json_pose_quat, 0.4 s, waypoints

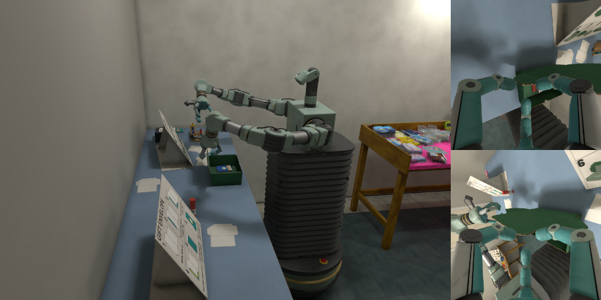R 606 -143 302, 5 77 -64, -59 -50 -64, 36, tips 0 -26 132, 22 13 132, -22 13 132. L 605 159 220, 14 -46 -88, 41 -78 47, 36, tips 0 26 133, 22 -13 133, -22 -13 133. Base. Camera 710 1680 896, -12 -91 -40, -99 13 0
{"right": {"position": [0.606, -0.143, 0.302], "rotation": [0.409, -0.858, 0.289, 0.109], "gripper": 0.036, "thumb": [0.000, -0.026, 0.132], "index": [0.022, 0.013, 0.132], "middle": [-0.022, 0.013, 0.132]}, "left": {"position": [0.605, 0.159, 0.220], "rotation": [0.248, 0.943, 0.222, 0.014], "gripper": 0.036, "thumb": [0.000, 0.026, 0.133], "index": [0.022, -0.013, 0.133], "middle": [-0.022, -0.013, 0.133]}, "base": [0.000, 0.000, 0.000]}

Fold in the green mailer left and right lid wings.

{"right": {"position": [0.606, -0.114, 0.277], "rotation": [0.407, -0.858, 0.292, 0.115], "gripper": 0.031, "thumb": [0.000, -0.025, 0.132], "index": [0.021, 0.012, 0.132], "middle": [-0.021, 0.013, 0.132]}, "left": {"position": [0.605, 0.158, 0.220], "rotation": [0.247, 0.943, 0.222, 0.014], "thumb": [0.000, 0.026, 0.132], "middle": [-0.023, -0.013, 0.132]}}
